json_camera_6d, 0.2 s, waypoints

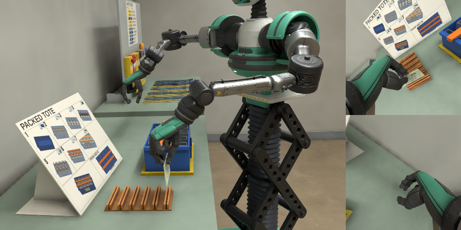R -174 -64 1587, 4 97 25, -99 0 15, 24, tips 15 27 124, 23 66 125, 6 66 125, -10 40 66, -21 39 60. L -20 128 1027, 4 97 25, 100 -2 -7, 0, tips 15 -40 123, 25 -51 125, 6 -52 125, -10 -42 56, -22 -41 51. Base. Camera 507, -4 -97 -25
{"right": {"position": [-0.174, -0.064, 1.587], "rotation": [-0.146, 0.253, -0.956, -0.988, 0.003, 0.152], "gripper": 0.024, "thumb": [0.015, 0.027, 0.124], "index": [0.023, 0.066, 0.125], "middle": [0.006, 0.066, 0.125], "ring": [-0.010, 0.040, 0.066], "little": [-0.021, 0.039, 0.060]}, "left": {"position": [-0.020, 0.128, 1.027], "rotation": [0.060, -0.251, 0.966, 0.997, -0.025, -0.069], "gripper": 0.000, "thumb": [0.015, -0.040, 0.123], "index": [0.025, -0.051, 0.125], "middle": [0.006, -0.052, 0.125], "ring": [-0.010, -0.042, 0.056], "little": [-0.022, -0.041, 0.051]}, "base": [0.000, 0.000, 0.000]}

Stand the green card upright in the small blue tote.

{"right": {"position": [-0.174, -0.064, 1.587], "rotation": [-0.146, 0.253, -0.956, -0.988, 0.003, 0.152], "gripper": 0.024, "thumb": [0.015, 0.027, 0.124], "index": [0.023, 0.066, 0.125], "middle": [0.006, 0.065, 0.125], "ring": [-0.010, 0.040, 0.066], "little": [-0.021, 0.039, 0.060]}, "left": {"position": [-0.020, 0.118, 1.024], "rotation": [0.060, -0.251, 0.966, 0.997, -0.025, -0.069], "gripper": 0.000, "thumb": [0.020, -0.077, 0.102], "index": [0.017, -0.030, 0.114], "middle": [0.004, -0.034, 0.114], "ring": [-0.010, -0.044, 0.055], "little": [-0.022, -0.042, 0.051]}, "base": [0.000, 0.000, 0.000]}
